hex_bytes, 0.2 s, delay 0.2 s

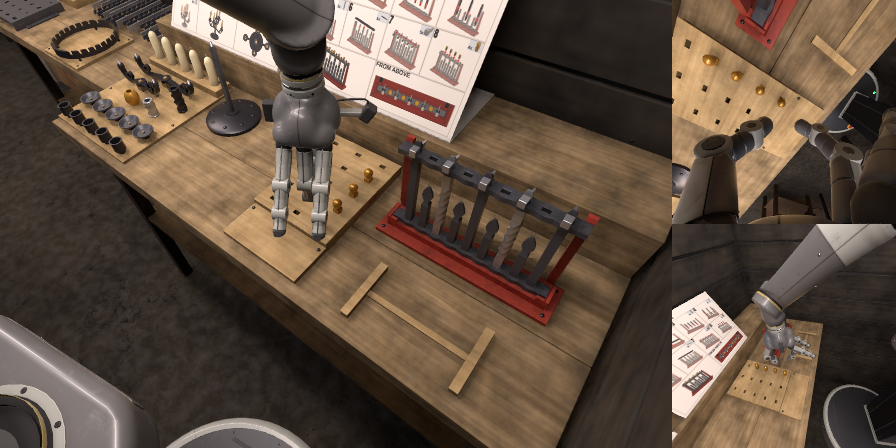R -67 513 497, -1 100 -6, -15 -6 -99, 29, tips 0 -27 176, 30 124 157, 0 25 178, -30 125 157. Base. Camera 668, -5 79 62, 100 6 0

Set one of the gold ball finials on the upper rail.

80C7ED9078157F480CCF7800800800800800800800800800800800800800800800
